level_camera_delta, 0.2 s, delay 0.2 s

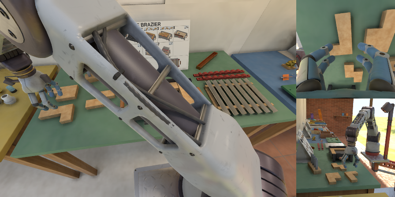R -429 410 341, 0 100 0, -20 0 98, 62, tips 18 -39 146, 18 39 147, -18 38 147, -18 -38 147. Base. Camera 503, 0 76 65, 100 0 0

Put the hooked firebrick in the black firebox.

R471533491500491500505t500499500i500502500m500504500r500497499 B500500500
